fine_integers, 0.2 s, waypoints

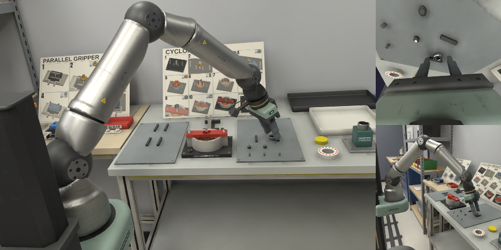R 465 -491 26, 19 -33 -93, 87 50 0, 44. Base. Camera -603 -403 518, 91 16 -39, 14 -99 -10
46523,-49063,2622,14039,24158,-2710,4444,0,0,0

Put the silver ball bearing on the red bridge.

46526,-49056,2121,14035,24148,-2712,4444,2,6,0
